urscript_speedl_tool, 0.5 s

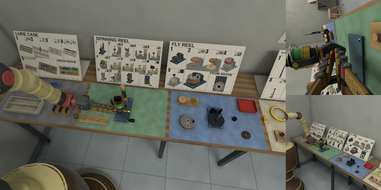R -205 846 464, 97 20 -12, -18 98 12, 8. Base. Camera 932, -2 84 55, 100 2 0

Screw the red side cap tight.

speedl(in_tool([-0.001, 0.001, 0.005, 0.00, 0.01, 0.38]), a=5)
rq_move(194)
set_base([0.000, 0.000, 0.000])
